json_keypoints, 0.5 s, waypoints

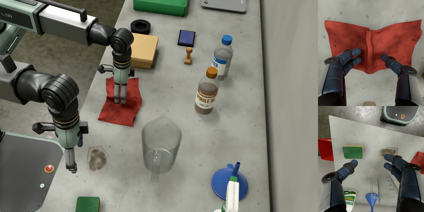R 567 -348 183, 0 1 -100, -25 97 1, 61, tips 0 -40 146, 12 38 147, -12 39 147. L 608 26 34, 0 -1 -100, -6 100 -1, 46, tips 0 32 146, 12 -31 146, -12 -31 146. Camera 824 -842 991, -6 66 -75, 99 16 6
{"right": {"points": [566.7, -349.3, 302.9, 576.5, -387.1, 182.4, 556.6, -308.3, 183.5], "thumb": [0.0, -39.9, 145.7], "index": [11.5, 38.3, 146.6], "middle": [-11.5, 38.5, 146.6]}, "left": {"points": [608.2, 27.5, 153.8, 605.7, 58.8, 33.3, 609.7, -7.1, 34.2], "thumb": [0.0, 32.3, 145.7], "index": [11.5, -30.9, 146.5], "middle": [-11.5, -30.8, 146.5]}}

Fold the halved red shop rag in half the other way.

{"right": {"points": [565.7, -350.1, 302.6, 577.1, -387.4, 182.1, 557.1, -308.6, 183.3], "thumb": [0.0, -40.0, 145.9], "index": [11.5, 38.7, 146.7], "middle": [-11.5, 38.9, 146.7]}, "left": {"points": [615.8, 29.0, 137.8, 613.6, 60.4, 17.3, 617.6, -5.6, 18.2], "thumb": [0.0, 31.6, 145.7], "index": [11.5, -30.6, 146.5], "middle": [-11.5, -30.9, 146.4]}}
